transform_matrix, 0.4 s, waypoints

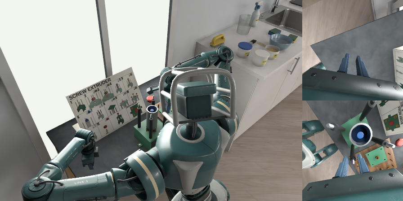R 301 -145 234, 0 0 -100, 97 -26 0, 28. L 352 271 84, 1 -1 -100, 84 -54 1, 22. Base. Camera -301 483 1090, 55 -49 -68, -65 -76 2
right matrix: 0.260 0.966 0.001 0.301 0.966 -0.260 0.002 -0.145 0.002 0.000 -1.000 0.234; gripper: 0.028
left matrix: 0.544 0.839 0.010 0.352 0.839 -0.544 -0.007 0.271 0.000 0.012 -1.000 0.084; gripper: 0.022
base: 0.000 0.000 0.000

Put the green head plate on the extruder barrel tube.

right matrix: 0.339 0.941 0.001 0.314 0.941 -0.339 0.000 -0.167 0.000 0.001 -1.000 0.291; gripper: 0.042
